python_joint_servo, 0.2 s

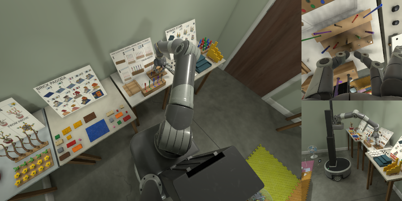R joints 41 72 34 63 -63 63 86, 712 -300 859, 4 -8 -100, -24 -97 7, 11, tips 0 -18 176, 30 122 159, 0 16 178, -30 122 159. Torso joints 853. Base. Head -25 60. Camera 1 128 1706, 45 -21 -87, -42 -91 0
arm.servo_j([0.717, 1.252, 0.602, 1.103, -1.098, 1.094, 1.507])
arm.gripper.move(0.011)
arm.move_thumb(0.000, -0.018, 0.176)
arm.move_index(0.030, 0.122, 0.159)
arm.move_middle(0.000, 0.016, 0.178)
arm.move_ring(-0.030, 0.122, 0.159)
torso.move(0.853)
base.move(0.000, 0.000, 0.000)
head.move(-0.436, 1.046)

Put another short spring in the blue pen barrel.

arm.servo_j([0.711, 1.287, 0.596, 1.093, -1.109, 1.061, 1.531])
arm.move_index(0.030, 0.125, 0.157)
arm.move_ring(-0.030, 0.125, 0.156)
